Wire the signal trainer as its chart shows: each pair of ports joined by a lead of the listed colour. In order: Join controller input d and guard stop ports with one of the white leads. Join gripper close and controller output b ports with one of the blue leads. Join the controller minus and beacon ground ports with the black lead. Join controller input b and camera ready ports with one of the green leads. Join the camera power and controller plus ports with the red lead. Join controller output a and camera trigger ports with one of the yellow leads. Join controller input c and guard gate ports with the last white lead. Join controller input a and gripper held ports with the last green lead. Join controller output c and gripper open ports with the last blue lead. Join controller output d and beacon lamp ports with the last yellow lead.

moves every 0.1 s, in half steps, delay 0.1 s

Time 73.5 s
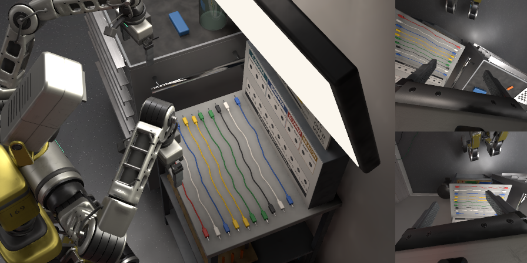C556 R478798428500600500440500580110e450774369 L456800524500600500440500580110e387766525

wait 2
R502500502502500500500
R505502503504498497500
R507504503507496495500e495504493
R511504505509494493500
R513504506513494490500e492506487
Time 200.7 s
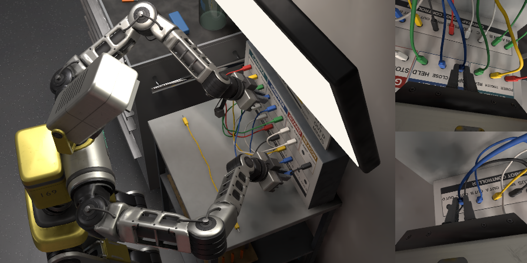C556 R563875467568568529461500592012e505811388 L549849520568567529461500592012e460797553

R421500467
R414500464
R410502462
R410502462e476498459
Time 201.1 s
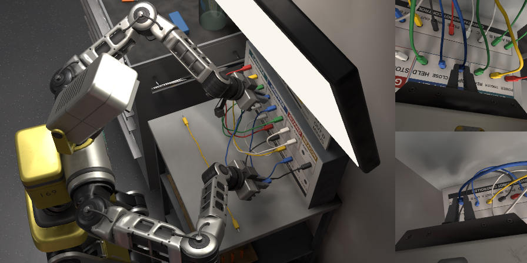C556 R545875459568568529461500592012e501811378 L549849520568567529461500592012e460797553

R414502464498500502500
R434502473
R457502482498500502500
R479502491
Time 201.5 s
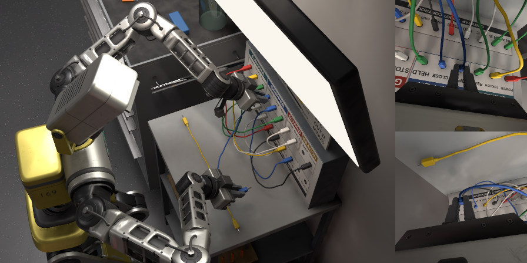C556 R528875452567568528461500592012e496812369 L549849520568567529461500592012e460797553

R493502497
hold
hold
hold
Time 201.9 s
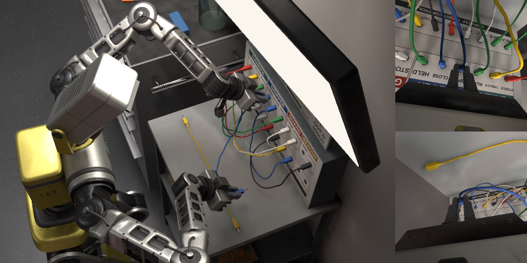C556 R527875452567569528461500592012e496812369 L549849520568567529461500592012e460797553

hold
hold
hold
R515498508
R531494518
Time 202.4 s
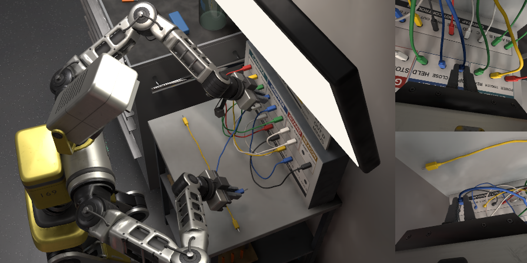C556 R528875452567569528461500592012e496812369 L549849520568567529461500592012e460797553

R555490531502500500500
R574488540502500498500
R589492542e523488549
R594498539
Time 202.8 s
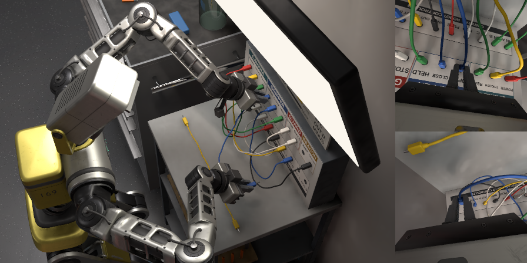C556 R539873458567568528461500592012e499811375 L549849520568567529461500592012e460797553

R592506533
R580510525
R559510516
R538508509
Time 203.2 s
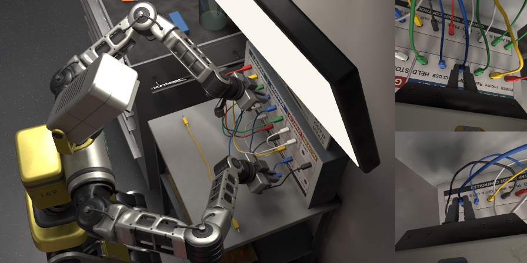C556 R559874466568568528461500592012e504811386 L549849520568567529461500592012e460797553

hold
R504500499
hold
hold
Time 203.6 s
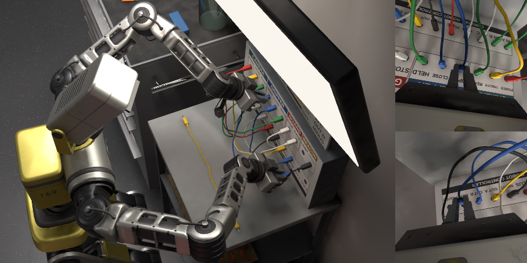C556 R563875467568568529461500592012e505812387 L549849520568567529461500592012e460797553

R509500505500502502500
R517500508
R520502509
R519502507
